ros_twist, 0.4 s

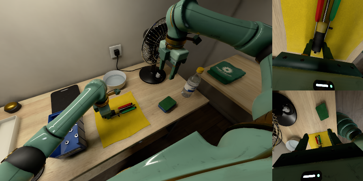R 389 -311 251, 0 0 -100, -100 0 0, 65. L 429 -6 29, 0 0 -100, -100 0 0, 33. Base. Head -25 50. Camera 115 -33 555, 58 -27 -77, -42 -91 0

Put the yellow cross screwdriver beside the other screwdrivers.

right_twist: {linear: {x: 0.000, y: 0.000, z: 0.000}, angular: {x: 0.00, y: 0.00, z: 0.00}}
right_gripper: {position: 0.065}
left_twist: {linear: {x: -0.002, y: 0.001, z: -0.001}, angular: {x: 0.00, y: 0.00, z: 0.02}}
left_gripper: {position: 0.045}
cmd_vel: {linear: {x: 0.000, y: 0.000}, angular: {z: 0.000}}
head: {pan: 0.00, tilt: 0.00}
